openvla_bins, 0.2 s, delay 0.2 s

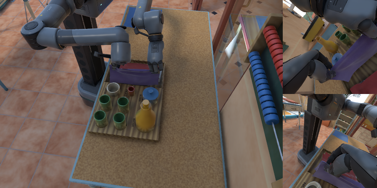R -121 -131 947, -24 54 81, 15 -80 58, 0, tips 23 38 124, 24 54 123, 6 50 120, -13 40 67. L 67 -112 927, 22 59 77, 13 -80 58, 0, tips 23 -39 124, 24 -55 124, 6 -49 119, -13 -40 67. Base. Camera 836, 0 -59 -81

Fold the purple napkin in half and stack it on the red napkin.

128 127 132 128 128 128 0 128 128 128 128 128 128 128 128 128 128 128 128 129 126 131 128 128 128 0 128 128 128 128 128 128 128 128 128 128 128 128 128 128 128
